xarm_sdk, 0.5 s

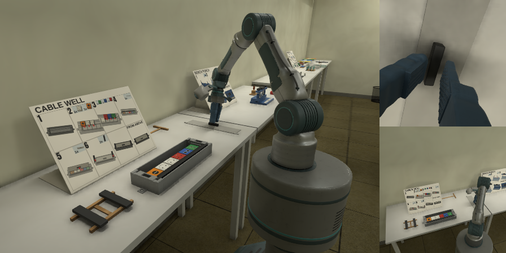R 541 -144 35, -6 28 -96, -19 94 28, 21. Base. Camera -299 871 469, 67 -66 -34, -70 -71 0
arm.set_servo_cartesian([541.0, -143.7, 34.6, 163.6, -0.3, -168.3])
arm.set_gripper_position(196)
base.move(0.0, 0.0, 0.0)

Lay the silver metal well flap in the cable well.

arm.set_servo_cartesian([541.0, -141.3, 21.8, 163.6, -0.3, -168.3])
base.move(0.1, -0.2, 0.0)
